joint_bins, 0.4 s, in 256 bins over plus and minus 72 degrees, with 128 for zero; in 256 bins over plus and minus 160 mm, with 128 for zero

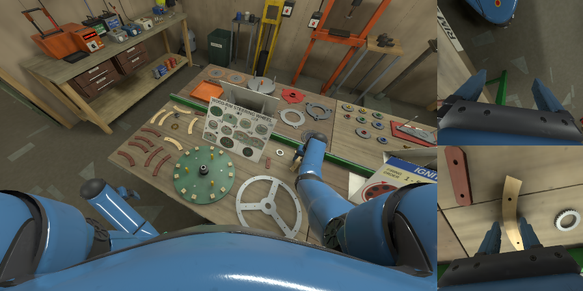R joints 34 33 52 0 -84 -5, 528 -517 21, 0 0 -100, 48 88 0, 40. L joints 50 -7 121 0 -113 -20, 270 442 101, 0 0 -100, -50 86 0, 94. Torso joints 789. Base. Camera 101 -1 848, 55 -1 -83, -2 -100 0

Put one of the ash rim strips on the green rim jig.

128 129 123 128 132 128 108 128 128 128 128 128 128 255 128 128 128 128
